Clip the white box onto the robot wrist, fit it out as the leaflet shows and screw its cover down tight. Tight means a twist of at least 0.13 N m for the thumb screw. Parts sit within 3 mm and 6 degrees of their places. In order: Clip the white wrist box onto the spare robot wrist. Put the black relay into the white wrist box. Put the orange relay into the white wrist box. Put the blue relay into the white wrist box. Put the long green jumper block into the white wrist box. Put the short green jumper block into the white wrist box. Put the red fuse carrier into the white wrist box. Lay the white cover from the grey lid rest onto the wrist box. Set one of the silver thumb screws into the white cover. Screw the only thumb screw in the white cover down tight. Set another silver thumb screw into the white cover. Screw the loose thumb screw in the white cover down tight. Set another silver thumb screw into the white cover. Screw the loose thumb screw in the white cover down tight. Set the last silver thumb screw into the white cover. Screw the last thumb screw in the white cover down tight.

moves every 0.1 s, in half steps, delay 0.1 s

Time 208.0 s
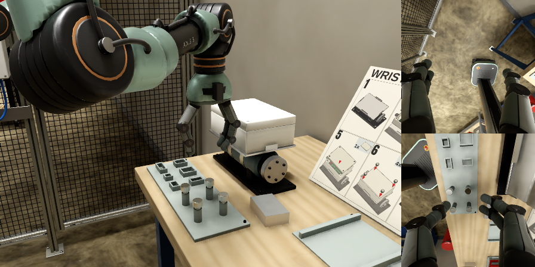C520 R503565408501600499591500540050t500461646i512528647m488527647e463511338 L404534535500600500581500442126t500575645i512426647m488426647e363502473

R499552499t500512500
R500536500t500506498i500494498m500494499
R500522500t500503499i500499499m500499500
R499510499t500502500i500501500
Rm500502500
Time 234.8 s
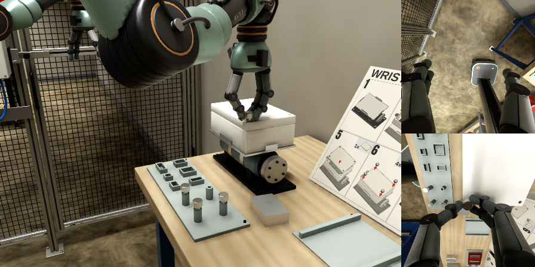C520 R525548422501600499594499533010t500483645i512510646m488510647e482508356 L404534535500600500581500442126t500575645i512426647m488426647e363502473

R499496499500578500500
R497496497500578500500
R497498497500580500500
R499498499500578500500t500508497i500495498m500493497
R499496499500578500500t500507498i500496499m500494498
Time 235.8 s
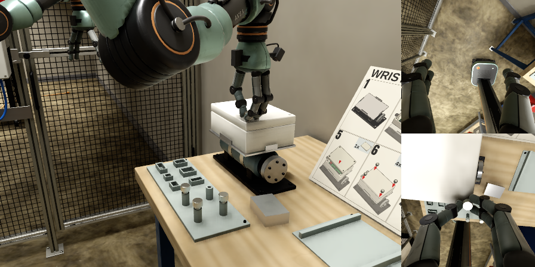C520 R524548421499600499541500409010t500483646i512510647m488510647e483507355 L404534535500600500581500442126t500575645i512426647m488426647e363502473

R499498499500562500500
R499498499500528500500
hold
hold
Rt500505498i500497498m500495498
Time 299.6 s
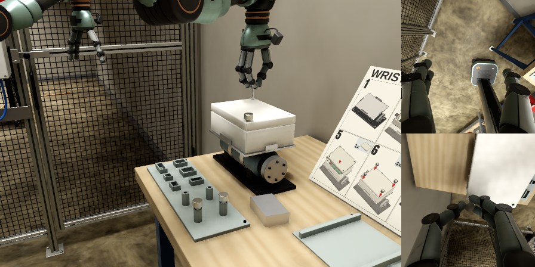C520 R534542469501600503419503441008t500487645i512510646m488515646e485492404 L404534535500600500581500442126t500575645i512426647m488426647e362502472

R500504497
R500504497
R499506499
R499508499
R497508497
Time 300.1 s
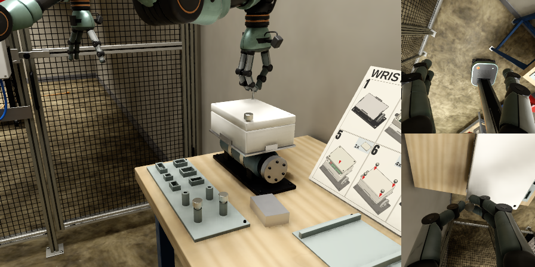C520 R534544469501600503419502441008t500487645i512510646m488515646e485492404 L404534535500600500581500442126t500575645i512426647m488426647e362502472

R497508497
R497510497
R497510497
R497506497
R497504497
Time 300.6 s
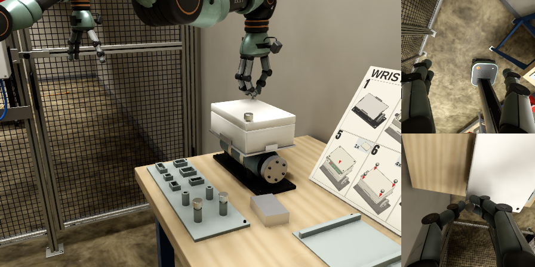C520 R534547469501600503419502441008t500487645i512510646m488515646e484492404 L404534535500600500581500442126t500575645i512426647m488426647e362502472

R499504496
R500504497
R500502497
R499502496
Ri500493497m500485493
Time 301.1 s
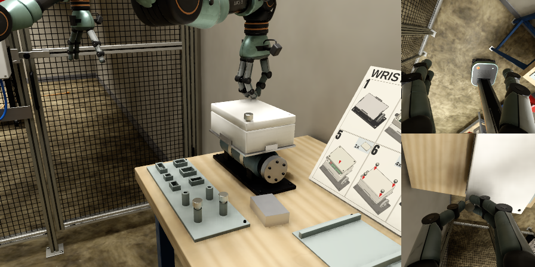C520 R534548469501600504419503441008t500487645i512510646m488515646e484492404 L404534535500600500581500442126t500575645i512426647m488426647e362502472

R500498497
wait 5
R497498497t500511495i500494498m500488495
Rt500504498i500498499m500495498
R497498497499500501500t500499500i500501500m500501500
R496498499497500503500t500498500i500502500m500502500
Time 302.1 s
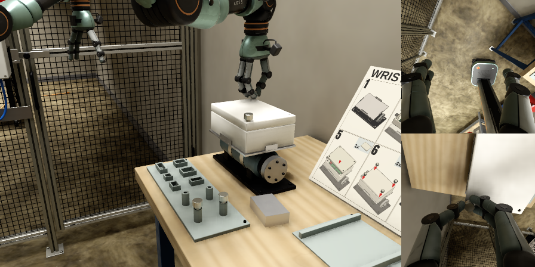C520 R534548469500600503419502441010t500486645i512511646m488515646e484492404 L404534535500600500581500442126t500575645i512426647m488426647e363502472

R493498498t500497500i500503500m500503500
R492498500499500501500t500497500i500504500m500503500
R494496500497500500500m500502500
Rm500499500
R499498499500500500500m500499500
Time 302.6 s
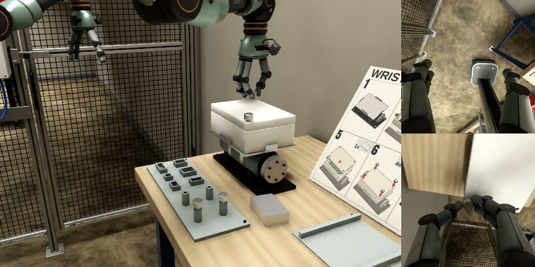C520 R533548469499600501419500441018t500482645i512514646m488519646e484491406 L404534535500600500581500442126t500575645i512426647m488426647e363502472

hold
hold
R499496496
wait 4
Rt500501499
hold
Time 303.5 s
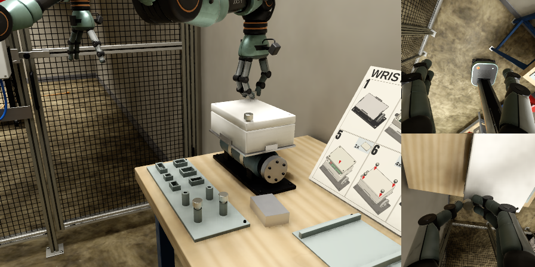C520 R533548469499600501419500441017t500482644i512515646m488518646e484491406 L404534535500600500581500442126t500575645i512426647m488426647e362502472

hold
Rt500498501i500497501m500496501
hold
Ri500496501m500496500
R497498497i500495500m500494500
Ri500494500m500494500
Ri500499500m500495500
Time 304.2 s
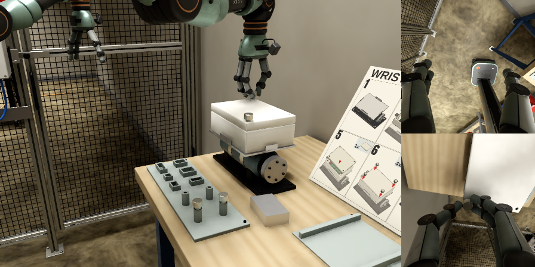C520 R533548469499600501419500441014t500480645i512511647m488511647e484491405 L404534535500600500581500442126t500575645i512426647m488426647e362502472

hold
Rt500506498i500494497m500495497
Rt500510496i500491496m500492496
Rt500509497
R499496499500516500500t500509497i500491497m500492497
R499496499500546500500t500510497
R499496499500574500500t500509497
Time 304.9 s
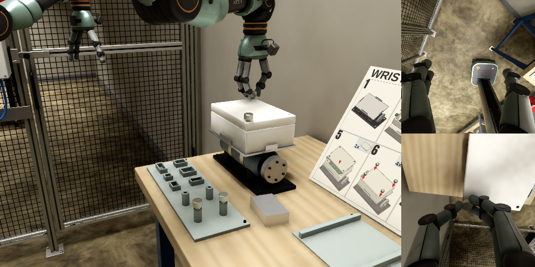C520 R533548469499600501411500454010t500482645i512509647m488510646e484491406 L404534535500600500581500442126t500575645i512426647m488426647e363502472

R499496499501592499500
R499498499501602499500
R500498497501604501500t500510496i500491496m500491496
R500498497501604501500t500511496i500490496m500490496
R500496497500604500500t500513495i500489495m500489495
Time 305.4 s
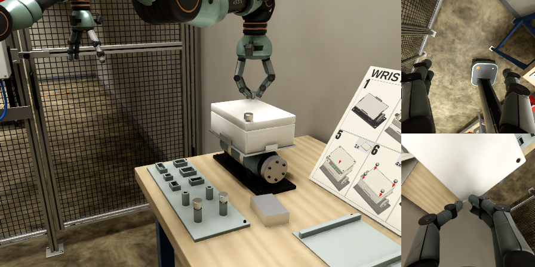C520 R533549470500600502410499544010t500482645i512509647m488510647e484491405 L404534535500600500581500442126t500575645i512426647m488426647e362502472

R500496497500606500500t500511496i500490496m500490496
R500496497500604500500t500512495i500489495m500489495
R499496496500604500500t500513495
R499496496500604500500
R499496496500606500500
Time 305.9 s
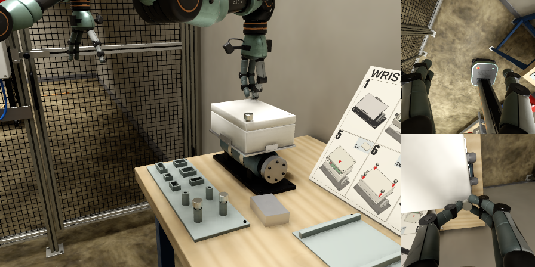C520 R533549470501600501488499599009t500483645i512509647m488510646e484491406 L404534535500600500581500442126t500575645i512426647m488426647e362502472

R497496494500604500500
R497498494500606500500
R497498494500606500500
R497496494500602500500
R496496496501604501500
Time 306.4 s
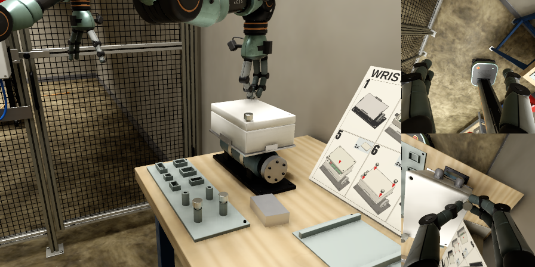C520 R534549470501600499577499564009t500483645i512509647m488510647e484491406 L404534535500600500581500442126t500575645i512426647m488426647e362502472

R496496496501604501500
R496496496500604500500
R496496496500604500500
R494496497500604500500
R494496497500606500500
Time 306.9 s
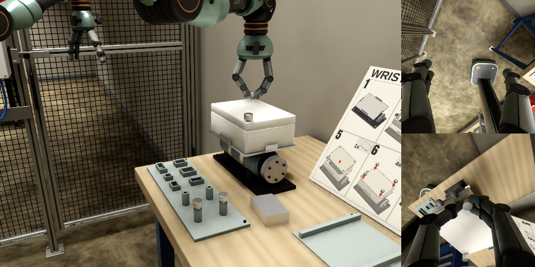C520 R534549469501600499595499470009t500483645i512509647m488510646e484491405 L404534535500600500581500442126t500575645i512426647m488426647e362502472

R496496499501602501500
R496496499501604501500
R496496499500604500500
R496496499500606500500t500511495
R496496499500606500500t500512495i500488495
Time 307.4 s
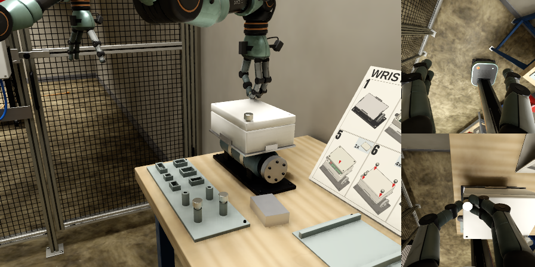C520 R534549469499600499528500404009t500483645i512509647m488510646e484491405 L404534535500600500581500442126t500575645i512426647m488426647e362502472

R497496500500596500500
R497496500500582500500
R497496500501560499500
R497496500501528499500
hold
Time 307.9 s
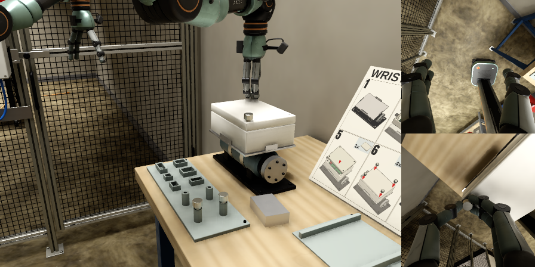C520 R533549469499600500464500407009t500483645i512509647m488509646e484491405 L404534535500600500581500442126t500575645i512426647m488426647e362502472

hold
Rt500510496i500491496m500491496
Rt500503499i500497499m500497499
Rt500499500i500501500m500501500
Rt500498500i500502500m500502500
Rt500497500i500503500m500503500
Rt500496500i500504500m500504500
Rt500496500i500510499m500509499
Rt500499500i500510499m500508500
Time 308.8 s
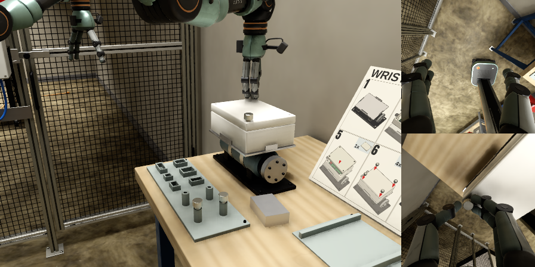C520 R533548469499600500464500407020t500478645i512515647m488515647e484491406 L404534535500600500581500442126t500575645i512426647m488426647e362502472

Ri500507499m500505500
Ri500502500
R499498496500496500500
R500498497500470500500
R500498497500440500500
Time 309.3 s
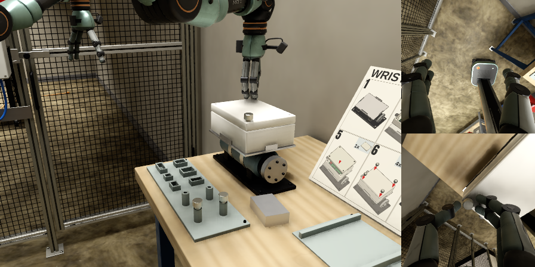C520 R533549469499600500473500404025t500478645i512521646m488520647e484491406 L404534535500600500581500442126t500575645i512426647m488426647e362502472

R499498496500416500500
R499498496500402500500
R499498499500398500500
R499498499500396500500
R497498497500396500500
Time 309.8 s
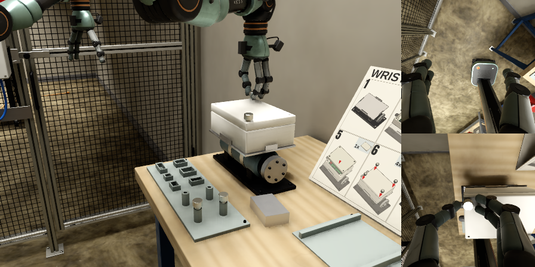C520 R534549469499600499559500419025t500478645i512521646m488520647e484491406 L404534535500600500581500442126t500575645i512426647m488426647e362502472

R499496496500394500500
R500496497500396500500
R499498499501398499500
R499498499501398499500
R497496497500398500500
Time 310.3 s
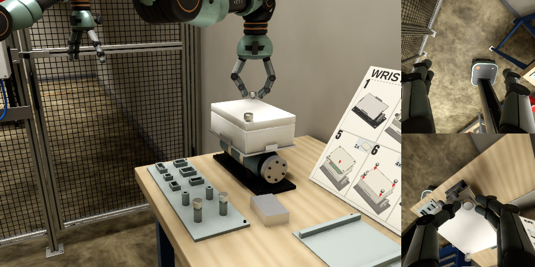C520 R534549469501600500600499506025t500478645i512521646m488520647e484491405 L404534535500600500581500442126t500575645i512426647m488426647e362502472

R499496499500396500500
R499498499500396500500
R499498499499394499500
R497498497499396499500
R497498497500396500500
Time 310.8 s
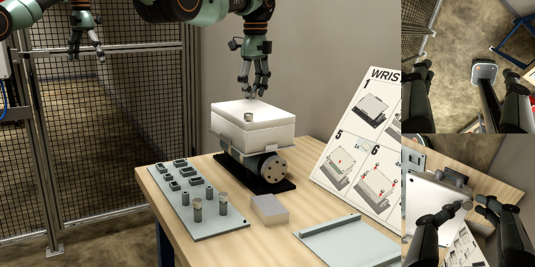C520 R533548470502600500549499587025t500478645i512521646m488520647e484491406 L404534535500600500581500442126t500575645i512426647m488426647e362502472

R497498497500396500500
R500498497500396500500
R500498497500396500500
R500496497500396500500
R497496497500396500500
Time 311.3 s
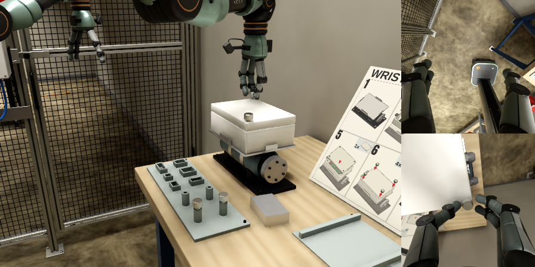C520 R533548470501600501463499593025t500478645i512521646m488520647e484491406 L404534535500600500581500442126t500575645i512426647m488426647e362502472

R497498497500396500500
R497498497500396500500
R500498497500398500500
R500496497501396499500
R497496497501398499500
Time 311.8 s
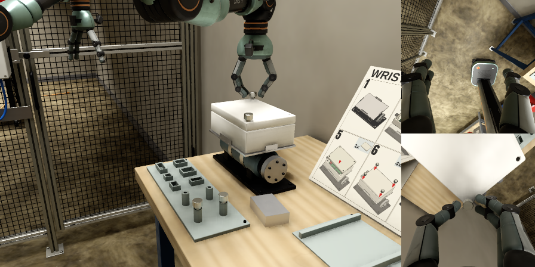C520 R533548469500600502400499510025t500478645i512521646m488520647e485491406 L404534535500600500581500442126t500575645i512426647m488426647e362502472

R497498497499398499500
R497498497499408499500
R499496499500424500500
R499498499500458500500
hold
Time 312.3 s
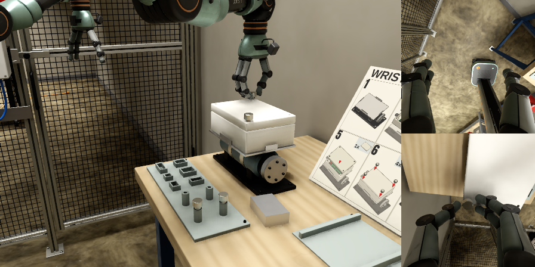C520 R533548469499600501419500442025t500478645i512521646m488520647e484491406 L404534535500600500581500442126t500575645i512426647m488426647e362502472

R497498497500498500500
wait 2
Rt500503500i500496500m500496500
Rt500504500m500495500
Ri500496500m500495500
Rt500504500i500496500m500495500
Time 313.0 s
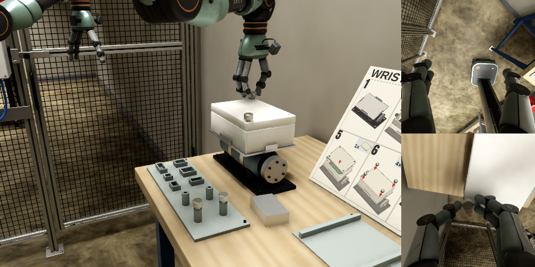C520 R533548469499600501420500440021t500480645i512519646m488518647e484491406 L404534535500600500581500442126t500575645i512426647m488426647e362502472

Rt500504500i500496500m500495500
Rt500499500i500496500m500495500
Ri500495500m500495500
Rm500499500
R499498496500506500500i500495500
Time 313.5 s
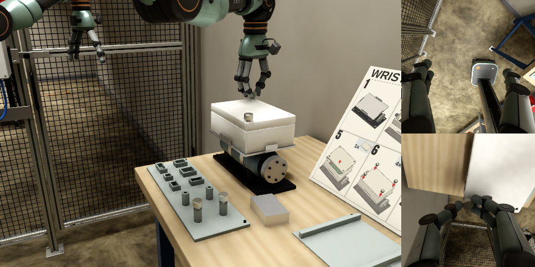C520 R533548469499600501420500440014t500481645i512513646m488512647e484491406 L404534535500600500581500442126t500575645i512426647m488426647e362502472

R500498497500530500500t500503499i500498499m500497499
R500498497500560500500t500509497i500495497m500492497
R500496497501584499500t500511496i500494497m500490496
R500496497501596499500i500494497
R500496497500604500500
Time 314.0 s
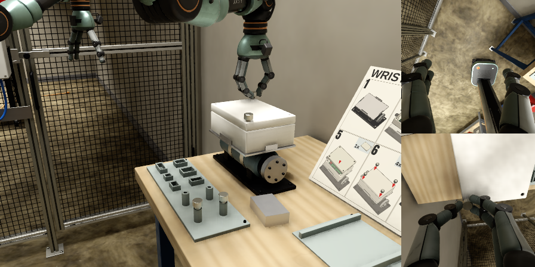C520 R533548469500600501401500486010t500483645i512510646m488510647e484492405 L404534535500600500581500442126t500575645i512426647m488426647e362502472

R500496497501606501500i500493497m500491496
R499496496501604501500t500511496i500492497m500490496
R499496496500604500500t500512495i500491496m500489495
R499496496500604500500t500513495i500490496m500488495
R499496496500604500500
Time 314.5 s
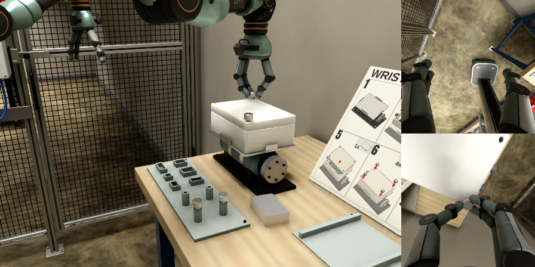C520 R533548470501600501435499576010t500483644i512510646m488510646e484491405 L404534535500600500581500442126t500575645i512426647m488426647e362502472

R499496496500602500500
R497496497500602500500
R497498497500606500500
R497498497500604500500
R497498497500602500500
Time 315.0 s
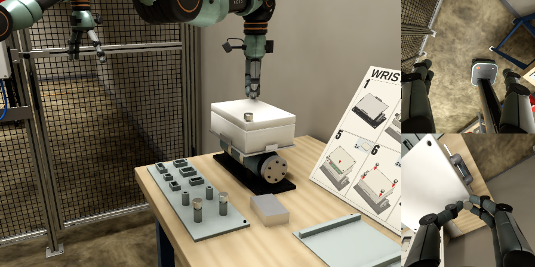C520 R534549470501600500528499596009t500484645i512510646m488510646e484491406 L404534535500600500581500442126t500575645i512426647m488426647e362502472

R497498497501604501500
R497498497501606501500
R497498497500604500500
R497496497500606500500
R497496497500606500500
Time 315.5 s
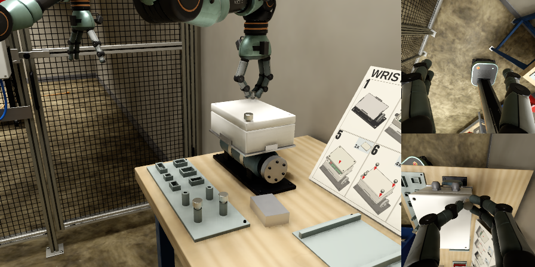C520 R534549469501600499596499529009t500484645i512510646m488510646e484491406 L404534535500600500581500442126t500575645i512426647m488426647e362502472

R497496497500604500500
R497496497500604500500
R497498497500604500500
R497498497500606500500
R497496497501604499500
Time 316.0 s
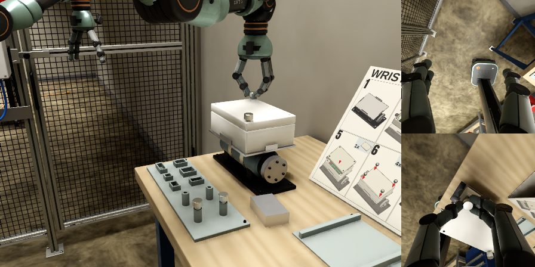C520 R534549469500600499577500436009t500484645i512510646m488509646e484491406 L404534535500600500581500442126t500575645i512426647m488426647e362502472

R497496497501606499500
R497496497500604500500
R499496499501602501500
R499496499501592501500
R499496496500576500500
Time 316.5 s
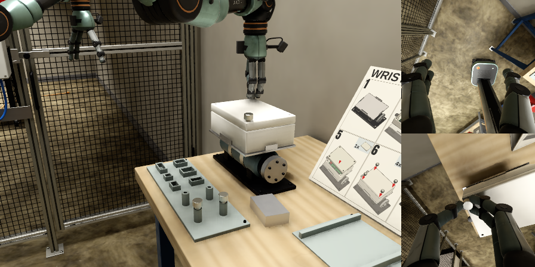C520 R533549469499600500499500400009t500484645i512510646m488509646e484491405 L404534535500600500581500442126t500575645i512426647m488426647e362502472

R499496496500544500500t500510496i500492497m500490496
Rt500508497i500495498m500492497
hold
Rt500509497
hold
hold
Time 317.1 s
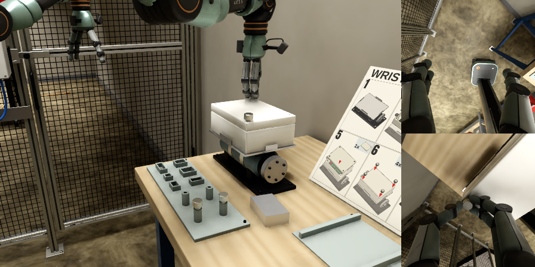C520 R533548469499600500464500407012t500482645i512511646m488510647e484491405 L404534535500600500581500442126t500575645i512426647m488426647e362502472

Rt500505498i500497499m500496498
Rt500500499i500499500m500500501
Rt500498500i500502500m500502500
Rt500497500i500503500m500503500
R499498499t500497500i500504500m500504499
Rt500495500i500507500m500509500
Rt500497500i500507500m500509500
Rt500501500
R497498497500484500500t500502500m500503500
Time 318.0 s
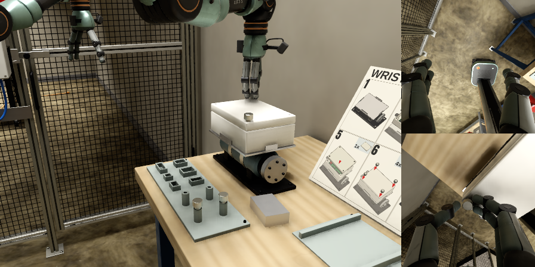C520 R533548469499600500464500407025t500476645i512518646m488519647e484491405 L404534535500600500581500442126t500575645i512426647m488426647e362502472

R497498497500454500500
R497498497500426500500
R499498499500408500500
R499498499501400499500
R499496499501396499500
